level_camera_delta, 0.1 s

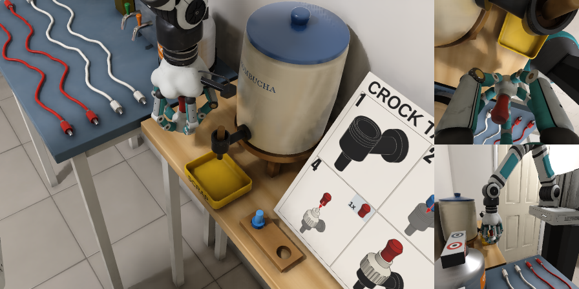R -48 623 626, 0 100 -1, -100 0 -8, 35, tips 0 -27 146, 24 -8 147, 14 20 146, -16 20 145, -26 -9 146. Camera 701, 2 74 67, 100 -3 0

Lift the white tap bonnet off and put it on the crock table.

R489538517501498500485t500512495i483501492m490492494r509488494l521501489
